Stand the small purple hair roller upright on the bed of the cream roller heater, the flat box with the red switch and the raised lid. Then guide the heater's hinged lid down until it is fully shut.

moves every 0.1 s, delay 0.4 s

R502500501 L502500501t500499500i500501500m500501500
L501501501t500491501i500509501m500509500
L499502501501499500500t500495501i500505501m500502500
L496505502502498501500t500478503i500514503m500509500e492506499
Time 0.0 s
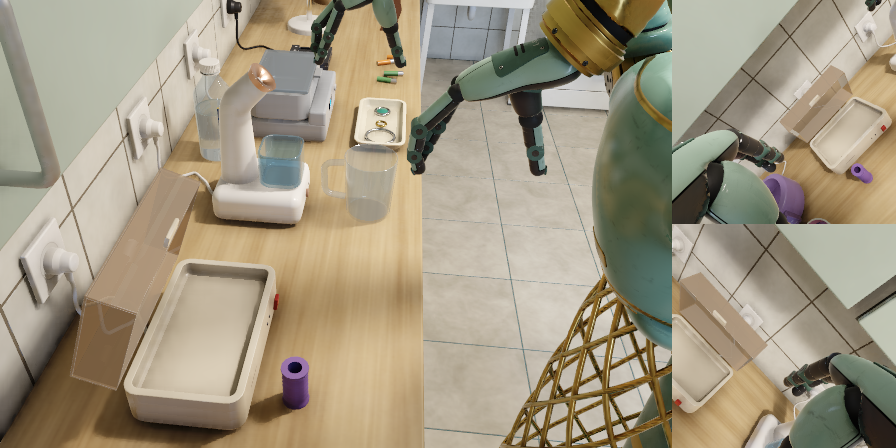C538 R510579432500600500400500510080t513490603i518589604m503590605e586534449 L533571362500600500600500490081t513510603i518411604m503411605e578552314

L493508502502497501500t500494500i500505500m500505500e490507499
L489511502503496501500t500497500i500503500m500505500
L487515503505495501500m500503500
L485519503506494502500t500496500i500501500m500504500
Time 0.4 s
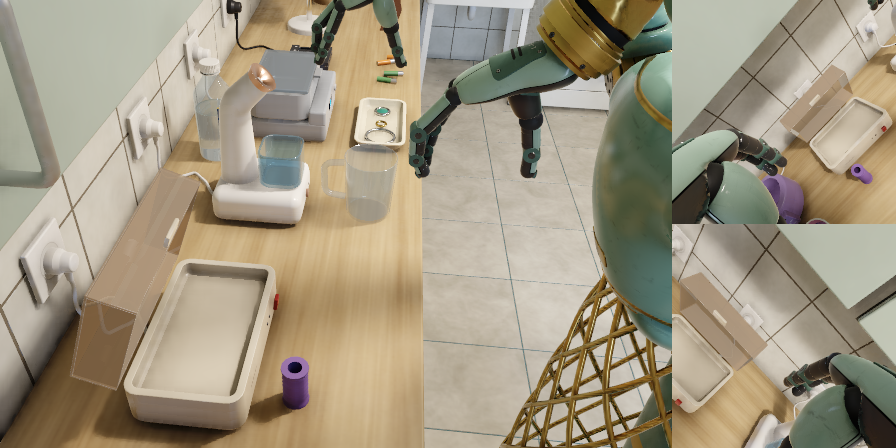C538 R510579432500600500400500510080t513490603i518589604m503590605e586535449 L532573362500600502600500492073t513502605i518418606m503415605e576553314

L484522503506493502500t501477498i499513500m500509499
L483525504507493502500t500495500i500503500m500502500
L481528506507493502500t500507499i500497499m500498500
L481531507507492502500
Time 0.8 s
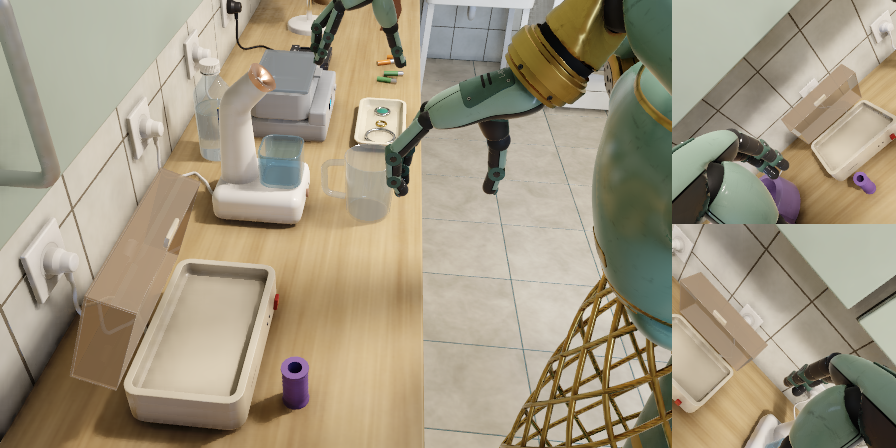C538 R510579432500600500400500510080t513490603i518589604m503590605e586534449 L526578363498600507600502498065t513498605i518422606m504421605e574555313

L481533506508491503500
L481534505509491503500t500504500
L482534505509491502500
L483536505508491502500
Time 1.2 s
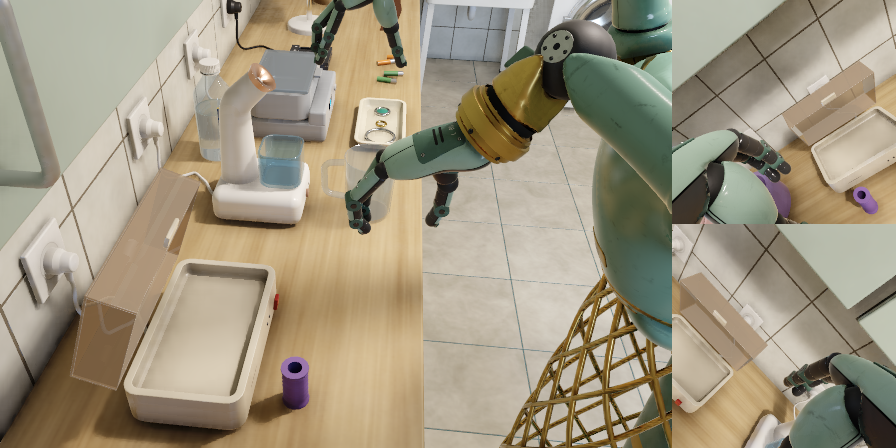C538 R510579432500600500400500510080t513490603i518589604m503590605e586534449 L516592365494598518599504512059t513495605i518424606m504423605e570560312

L484538506508491503500
L486537506509491503500
L487536505508491502500
L487535505508491502500
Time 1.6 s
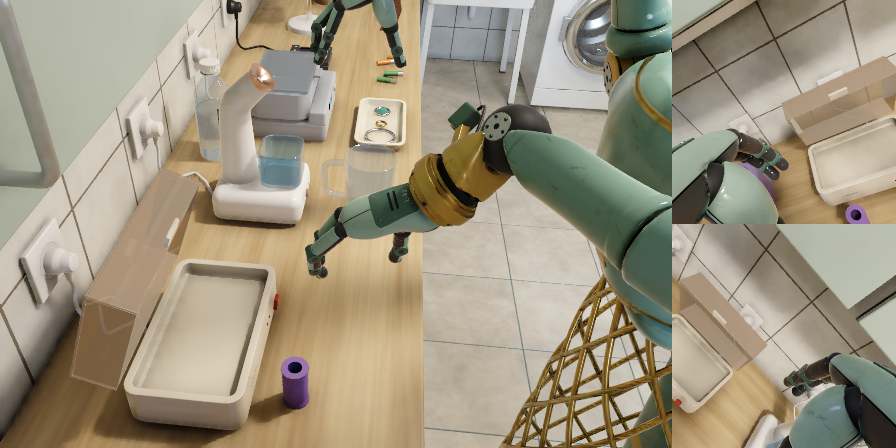C538 R510579432500600500400500510080t513490603i518589604m503590605e586534449 L507608368488595530596504526065t513499605i518422605m504422605e564566312

L489534505508492503500
L491532505507492503500
L493531505506493502500
L495528505505494502500
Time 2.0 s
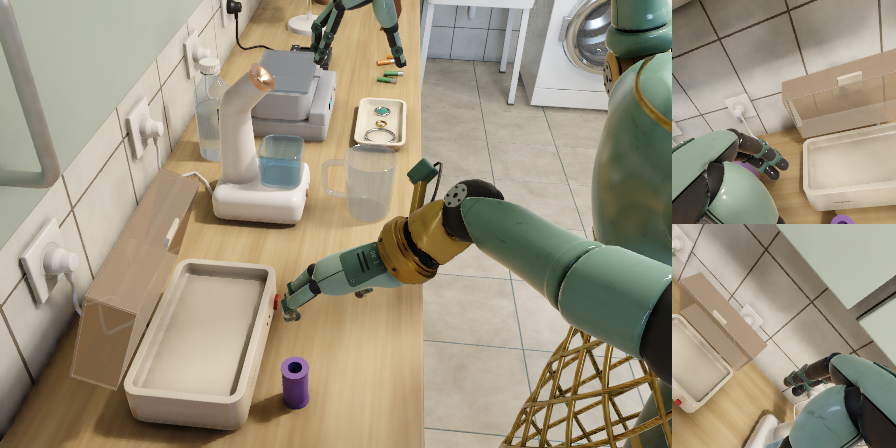C538 R510579432500600500400500510080t513490603i518589604m503590605e586534449 L500624370480590540592503539065t513499605i518422605m504422605e558572315

L496525505504495501500
L496521504504496501500
L497517503503497501500
L498515502502498501500
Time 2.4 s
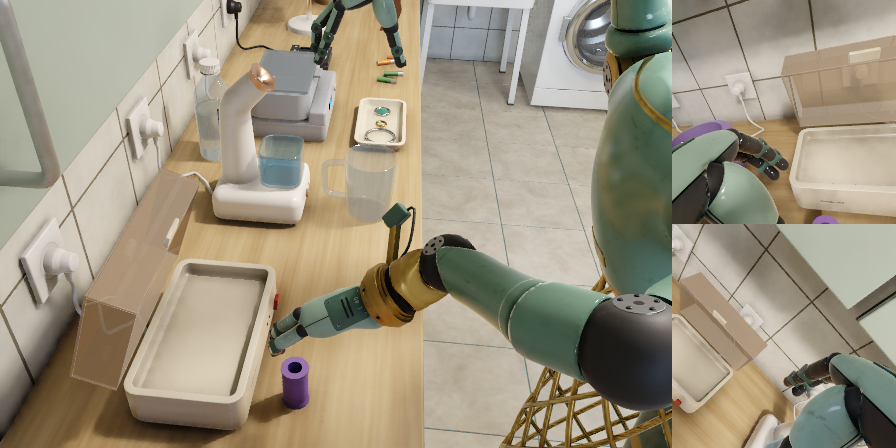C538 R510579432500600500400500510080t513490603i518589604m503590605e586534449 L496638372473585546587502549065t513499605i518422605m504422605e552580318

L499512502
L500509502500499500500
L501505502
L501502502
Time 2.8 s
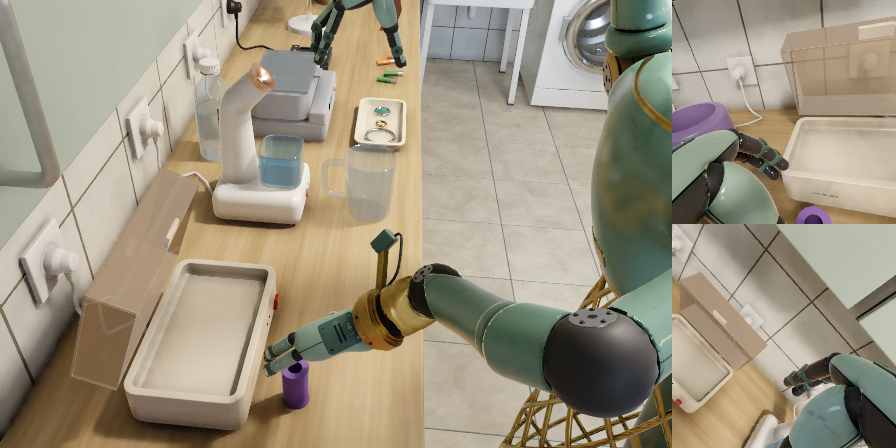C538 R510579432500600500400500510080t513490603i518589604m503590605e586534449 L494646374470582548585500553065t513499605i518422605m504422605e550586321

hold
hold
hold
hold
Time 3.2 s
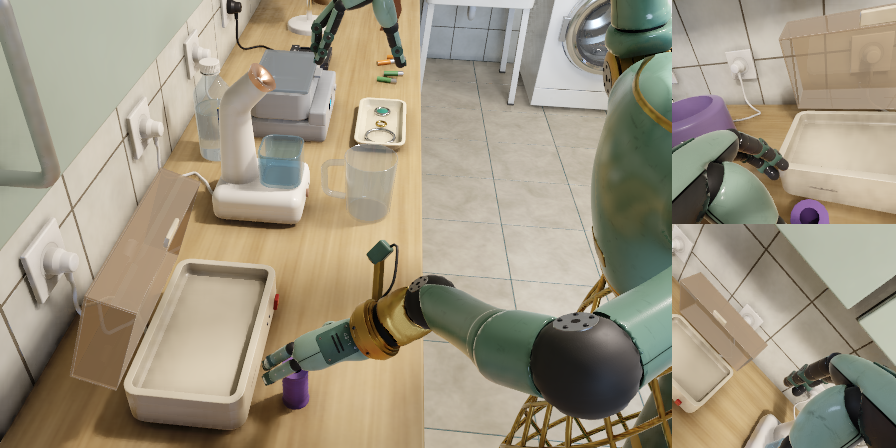C538 R510579432500600500400500510080t513490603i518589604m503590605e586534449 L493649374469582548584500554065t513499605i518422605m504422605e549588322

hold
L503499501
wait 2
L501500501
L501503502
L501505503
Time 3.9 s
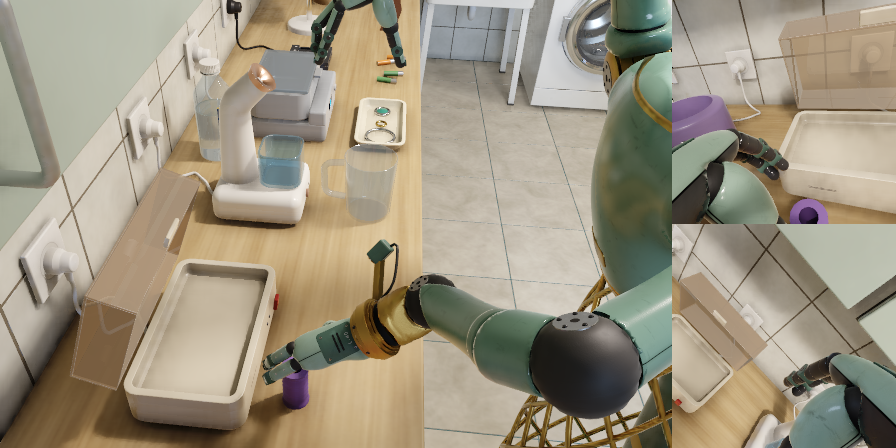C538 R510579432500600500400500510080t513490603i518589604m503590605e586534449 L493649374469582548584500554065t513499605i518422605m504422605e549588322

L499509504e498510504
L498513504e497511505
L499515504
L499515505
L500515503
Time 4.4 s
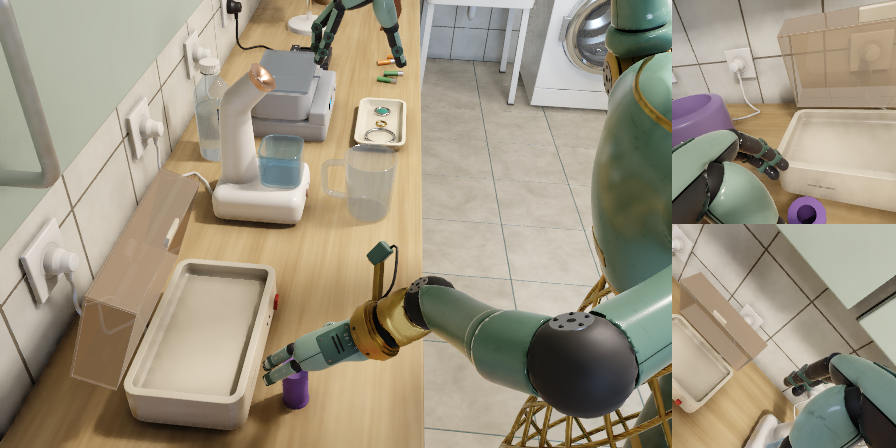C538 R510579432500600500400500510080t513490603i518589604m503590605e586534449 L493651375469582548584500554065t513499605i518422605m504422605e548590323

L501513502
L501509501
L501506501
L502503501
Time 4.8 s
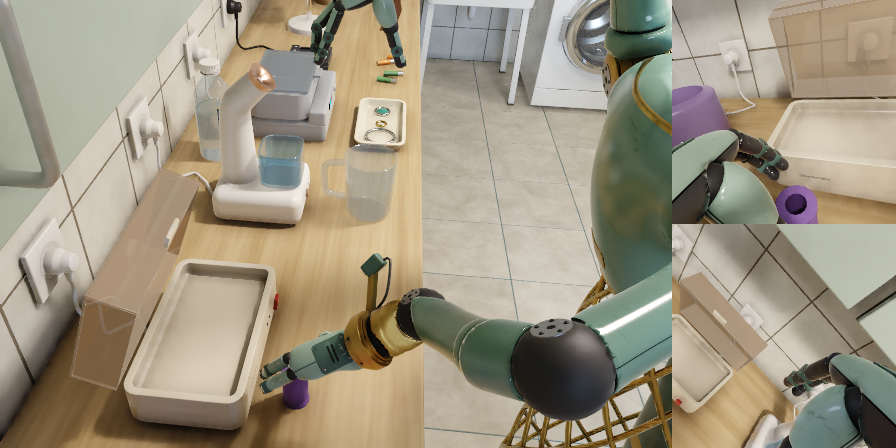C538 R510579432500600500400500510080t513490603i518589604m503590605e586535449 L492657376469582548584500554065t513499605i518422605m504422605e547593326

hold
hold
hold
Lt500496500i500506500m500505500
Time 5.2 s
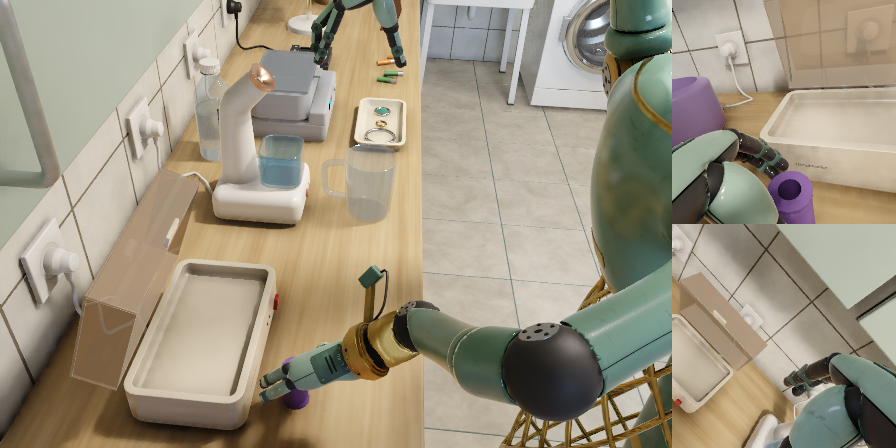C538 R510579432500600500400500510080t513490603i518589604m503590605e586535449 L491662377469582548584500554065t513499605i518422605m504422605e546596327

hold
Lm500505500
Lt500496500i500505500m500505500
Lt500496500i500505500m500505500
Li500505500m500505500
Lt500496500i500505500m500505500
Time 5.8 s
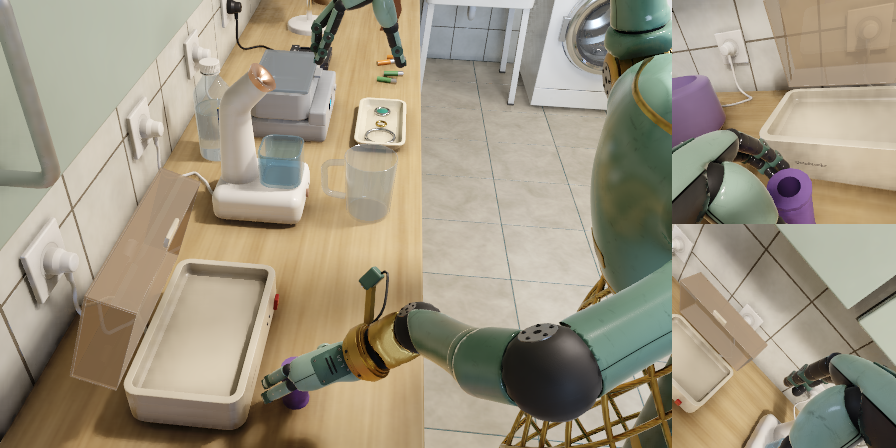C538 R510579432500600500400500510080t513490603i518589604m503590605e586535449 L492662377469582548584500554059t513497605i518426605m504425605e546596327

Lt500496500i500505500m500505500
Li500505500m500505500
Lt500496500i500505500m500505500
Lt500496500i500505500m500505500
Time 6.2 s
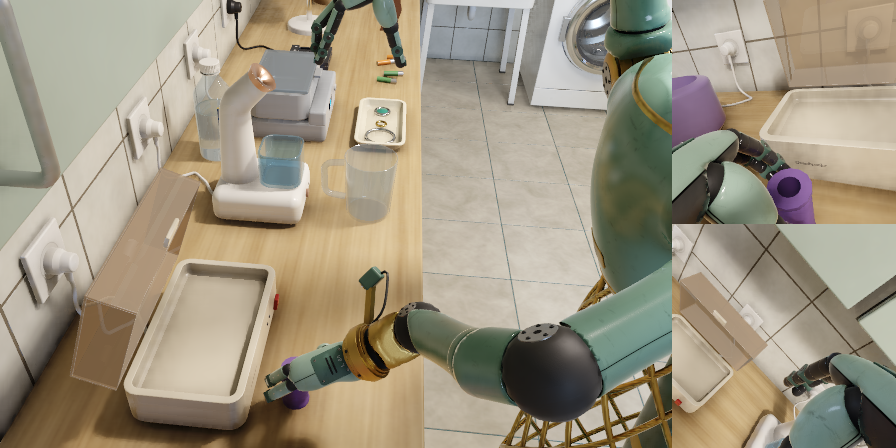C538 R510579432500600500400500510080t513490603i518589604m503590605e586535449 L492662377469582548584500554047t513492605i518433605m504432605e546596327

Lt500496500i500505500m500505500
Lt500495500i500505500m500505500
Lt500495500i500505500m500505500
Lt500495500i500505500m500505500
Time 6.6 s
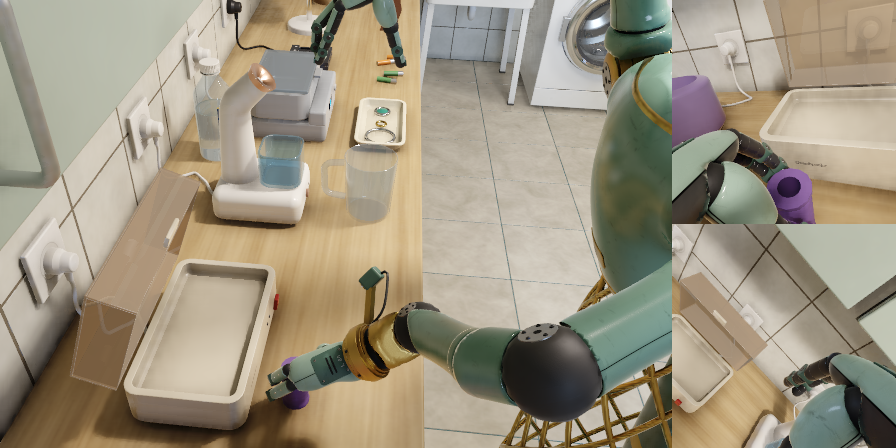C538 R510579432500600500400500510080t513490603i518589604m503590605e586535449 L492662377469582548584500554037t513488605i518439605m504438605e546596327

Lt500498500i500501500m500501500
Lt500494499i500502499m500501499
Lt500489498i500505499m500502499
Lt500488497i500506498m500503498
hold
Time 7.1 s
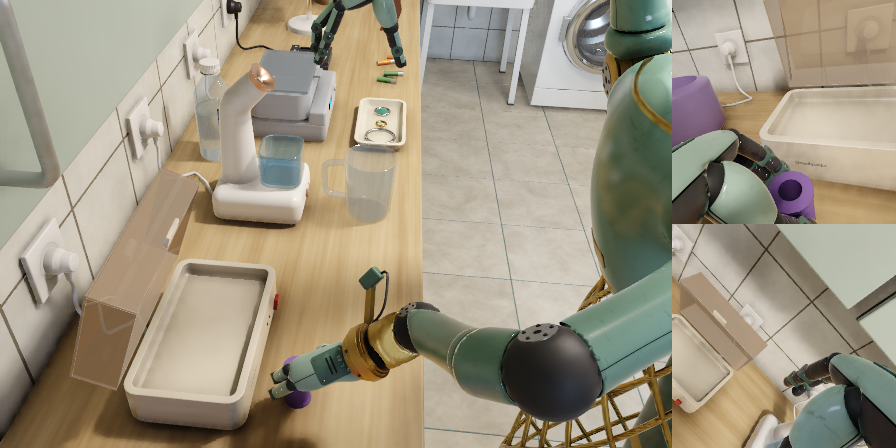C538 R510579432500600500400500510080t513490603i518589604m503590605e586535449 L492662377469582548584500554029t513485605i518444605m504443606e546596327

Lt501488498i500508498m500506499
Lm500506499
hold
hold
hold
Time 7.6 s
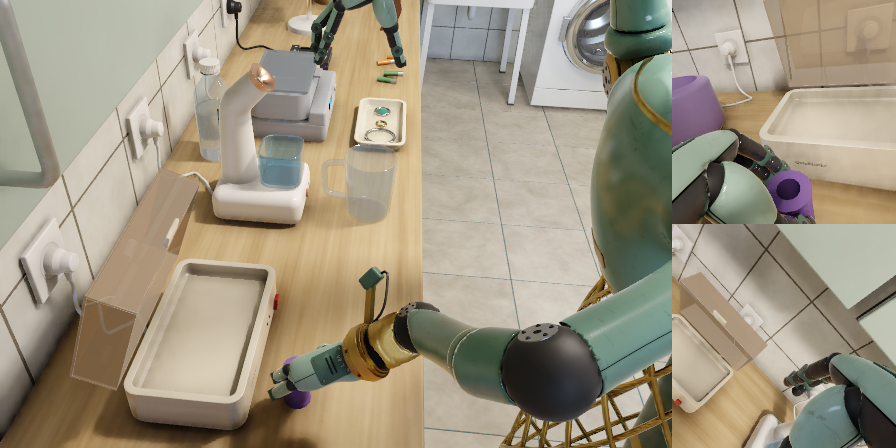C538 R510579432500600500400500510080t513490603i518589604m503590605e586535449 L492662377469582548584500554027t513483604i518444605m504442605e546596327

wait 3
L501497501
L502493501
L502489501
L501484501
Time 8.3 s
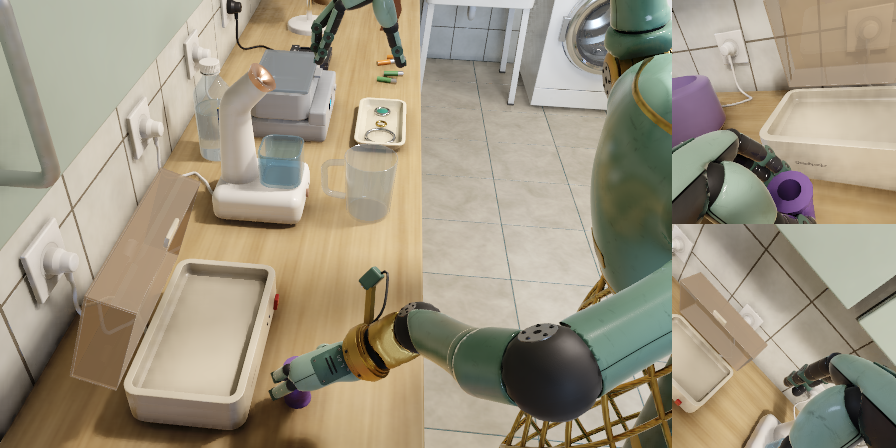C538 R510579432500600500400500510080t513490603i518589604m503590605e586535449 L492662377469582548584500554027t513483605i518445605m503443605e546596327

L501480501
L500478502
L498477504
L496477505
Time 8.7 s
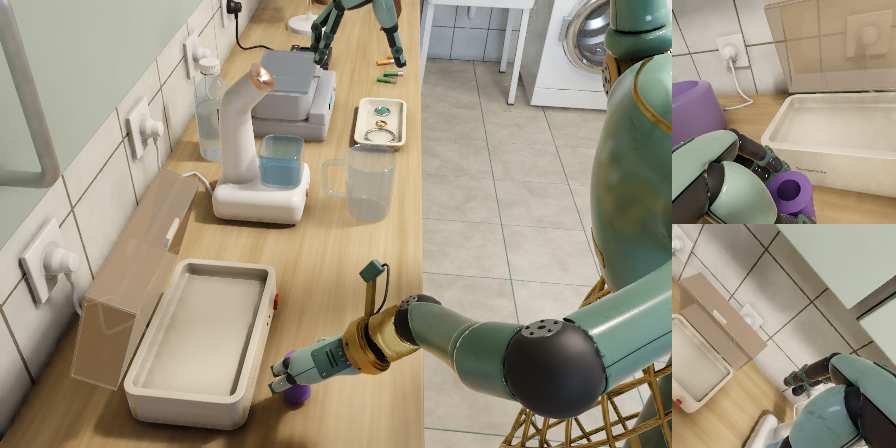C538 R510579432500600500400500510080t513490603i518589604m503590605e586535449 L492657377469582548584500554027t513483605i518445605m503443605e546593326

L494478505
L492479506e499493502
L490482508e497495506
L488486508e495494511
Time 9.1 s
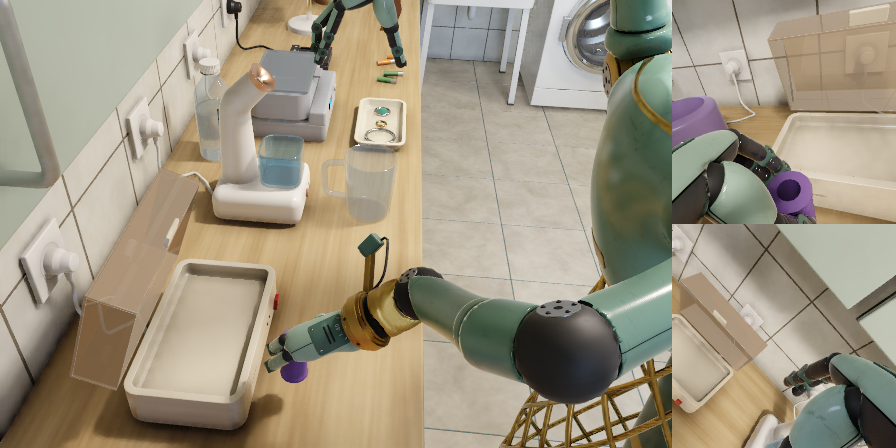C538 R510579432500600500400500510080t513490603i518589604m503590605e586535449 L490647378469582548584500554027t513483605i518445605m503443605e546587326

L485488510e494495514
L482489511e493497517
L481492513e492500520
L481495513e492502522
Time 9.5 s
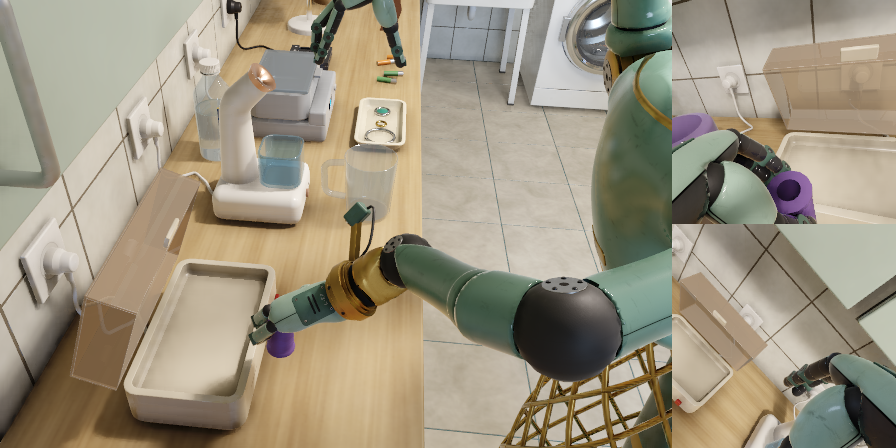C538 R510579432500600500400500510080t513490603i518589604m503590605e586534449 L485639381469582548584500554027t513483605i518445605m503443605e545583328

L481499512
L481502512
L483505511
L486507510
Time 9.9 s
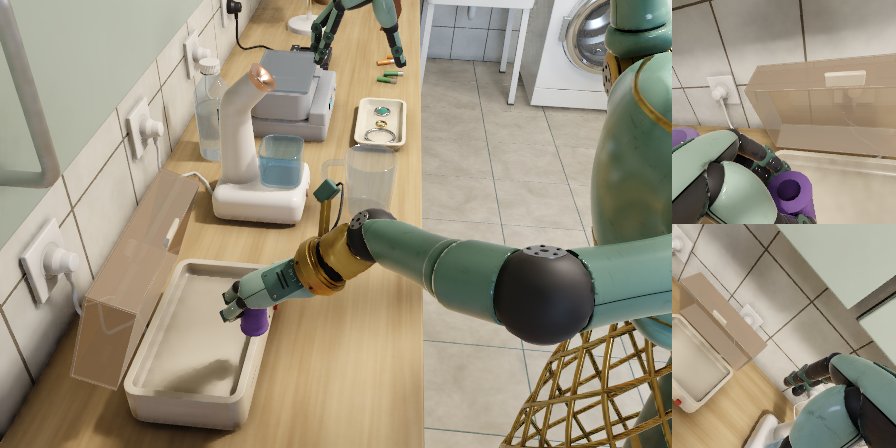C538 R510579432500600500400500510080t513490603i518589604m503590605e586534449 L476636386470582548584500554027t513483605i518445605m503443605e542582336

L489509508500500501500
L491510506
L494511504
L497512503
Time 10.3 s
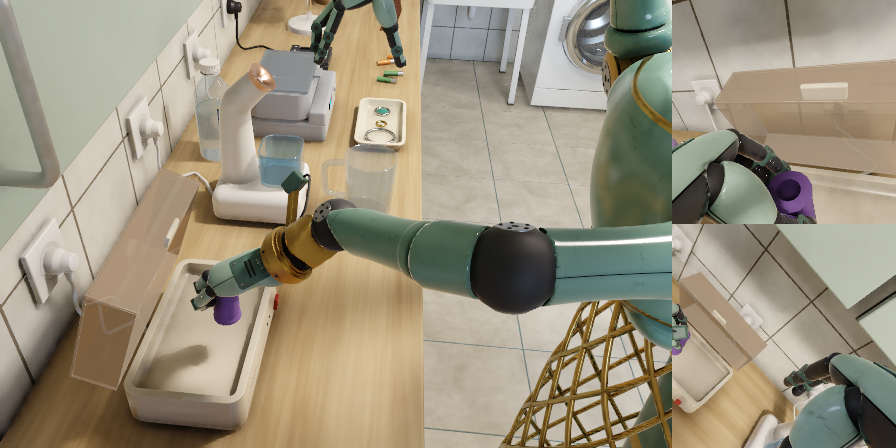C538 R510579432500600500400500510080t513490603i518589604m503590605e587534449 L467638391470582548584500554027t513483605i518445605m503443605e540585346

L499511502
L501509501
L503507500
L503504500
